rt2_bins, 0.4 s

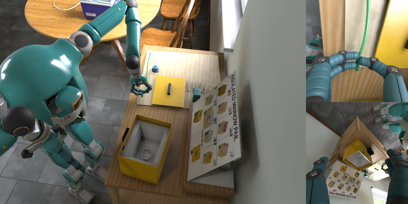R 403 -207 1223, 11 29 -95, -94 35 0, 126, tips 0 -75 146, 12 74 147, -12 74 147. L 274 376 866, 15 10 -98, 86 47 18, 0, tips 0 11 130, 12 -5 131, -12 -8 130. Base. Camera 834 -401 1942, -34 54 -77, 84 54 0

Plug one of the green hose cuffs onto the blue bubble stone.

0 128 128 128 128 128 128 0 128 128 128 128 128 128 128 128 128 120 159 143 174 151 127 255 128 126 127 128 129 128 128 129 128 128 128 128
